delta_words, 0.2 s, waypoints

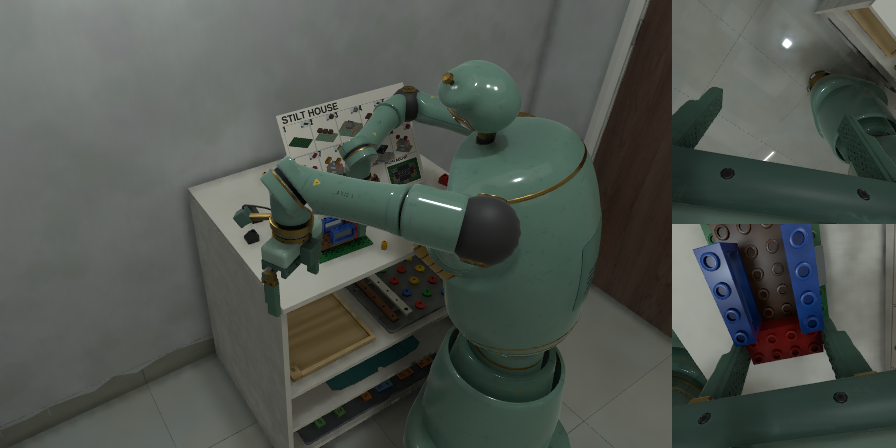R 63 879 1139, -1 100 -1, -50 0 86, 64. L -59 672 690, 0 100 0, 50 0 87, 110. Base. Camera 926, 1 61 79, 100 -2 0

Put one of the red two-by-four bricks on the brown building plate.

R right 1 down 2 away 1 tipaway 0 close 11 L left 1 B500500500
